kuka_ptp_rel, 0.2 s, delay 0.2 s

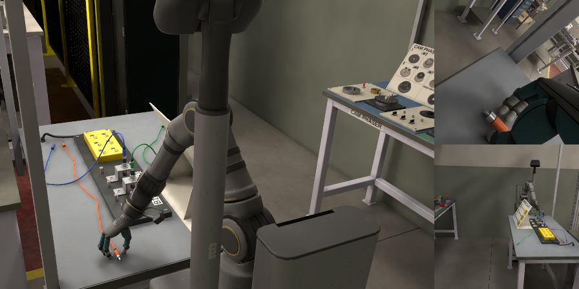R joints -14 27 5 122 63 38 -127, 363 216 892, 0 0 -100, -4 100 0, 24, tips 13 21 104, 18 58 105, 3 57 105. Torso joints 588. Base. Camera -624 437 1702, 80 -41 -43, -44 -90 5

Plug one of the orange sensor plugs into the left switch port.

PTP_REL {A1 -0.03, A2 -0.14, A3 -0.01, A4 0.05, A5 -0.06, A6 0.05, A7 0.12}
GRIP(13.7)
SET_index({index_x -0.4, index_y -1.7, index_z -0.2})
SET_middle({middle_x 0.0, middle_y -1.9, middle_z 0.1})
